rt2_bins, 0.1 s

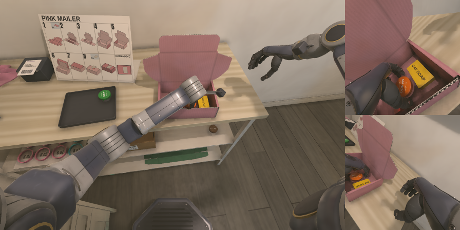R 599 -336 179, -1 21 -98, 89 45 9, 51, tips 15 14 124, 21 80 125, 4 80 125, -13 81 122, -28 83 109. L 565 -84 25, 0 0 -100, -100 5 0, 69, tips 15 -5 125, 24 -89 126, 6 -88 125, -10 -40 66, -21 -39 59. Base. Head 0 55. Camera 106 -2 594, 57 0 -82, 0 -100 0

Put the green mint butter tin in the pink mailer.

0 128 128 128 128 128 128 118 128 128 128 128 128 128 128 128 128 128 128 128 128 128 128 128 128 137 128 128 128 72 128 128 128 128 128 128 128 128 128 128 128 128 128 128 128 128 128 128 128 128
